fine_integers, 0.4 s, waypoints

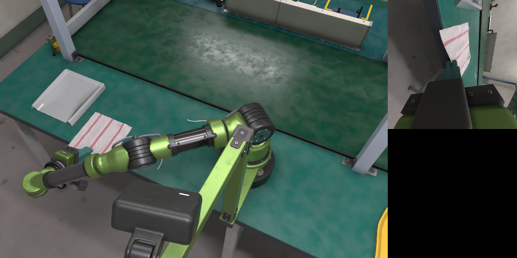R 473 190 760, 3 -87 -49, 2 -49 87, 2. Camera -121 571 1716, 28 -52 -81, -89 -45 -1
47320,18969,76019,20847,365,181,167

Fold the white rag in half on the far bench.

47292,18707,76704,22208,389,169,0
